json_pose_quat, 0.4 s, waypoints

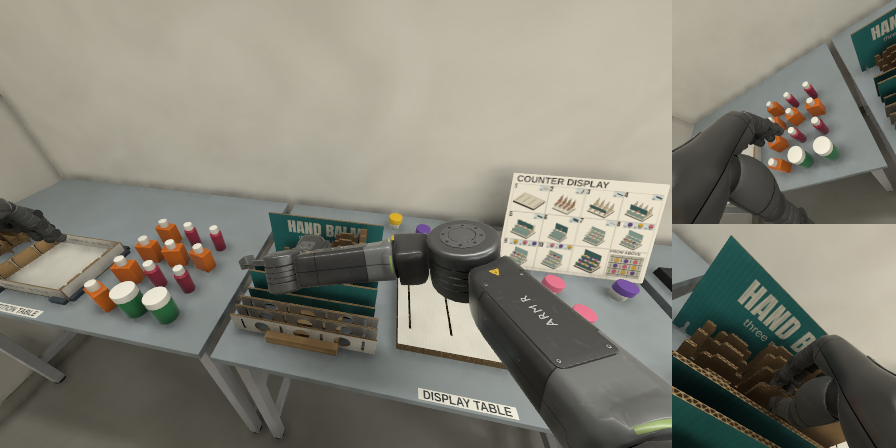R 563 26 972, 30 -20 -93, 91 -23 34, 3, tips 15 36 125, 24 54 126, 6 55 126, -10 40 66, -21 39 59. L 358 430 1215, 0 0 -100, -100 0 0, 96, tips 15 12 123, 21 -106 124, 4 -106 125, -13 -107 122, -28 -104 102. Base. Head -3 39. Camera 77 -2 1490, 78 -5 -62, -6 -100 0
{"right": {"position": [0.563, 0.026, 0.972], "rotation": [0.172, 0.783, 0.594, 0.061], "gripper": 0.003, "thumb": [0.015, 0.036, 0.125], "index": [0.024, 0.054, 0.126], "middle": [0.006, 0.055, 0.126], "ring": [-0.010, 0.040, 0.066], "little": [-0.021, 0.039, 0.059]}, "left": {"position": [0.358, 0.430, 1.215], "rotation": [0.000, -0.707, 0.707, -0.003], "gripper": 0.096, "thumb": [0.015, 0.012, 0.123], "index": [0.021, -0.106, 0.124], "middle": [0.004, -0.106, 0.125], "ring": [-0.013, -0.107, 0.122], "little": [-0.028, -0.104, 0.102]}, "base": [0.000, 0.000, 0.000], "head": [-0.061, 0.672]}

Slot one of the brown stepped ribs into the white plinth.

{"right": {"position": [0.564, 0.026, 0.976], "gripper": 0.000, "thumb": [0.017, 0.056, 0.119], "index": [0.022, 0.048, 0.123], "middle": [0.006, 0.047, 0.122], "ring": [-0.010, 0.040, 0.063], "little": [-0.020, 0.039, 0.056]}, "left": {"position": [0.359, 0.430, 1.215]}}
